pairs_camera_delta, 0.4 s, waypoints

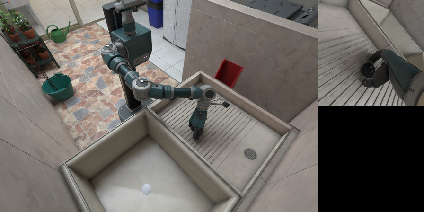R 216 134 879, 3 62 78, -41 72 -56, 70, tips 15 4 124, 24 89 126, 6 89 125, -10 40 66, -21 39 60. Camera 984, -2 -61 -79

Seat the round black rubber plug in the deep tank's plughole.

position x=+0 y=+0 z=+0 grip=-14 thumb thumb_x=+0 thumb_y=+10 thumb_z=+0 index index_x=+0 index_y=-6 index_z=+0 middle middle_x=+1 middle_y=-7 middle_z=+0 little little_x=+0 little_y=+0 little_z=+0
